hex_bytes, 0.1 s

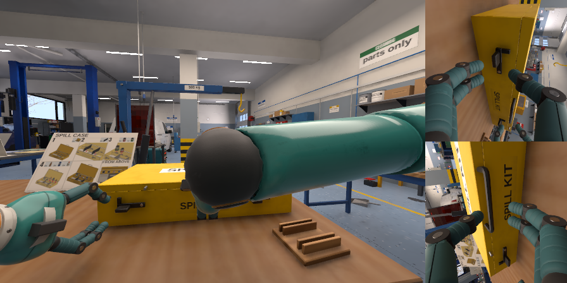R -19 140 338, -12 47 88, 6 88 -46, 35, tips 0 -27 145, 12 26 147, -12 25 147. L -246 172 300, 11 37 92, 5 -93 37, 35, tips 0 26 145, 12 -26 147, -12 -25 146. Base. Head -8 3. Camera 1109, 0 5 100, 100 0 0

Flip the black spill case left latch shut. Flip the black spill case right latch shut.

7FD807800800800800B8D800800800800800800800800800800800800800800800B8D800800800800800800800800800800800800800800
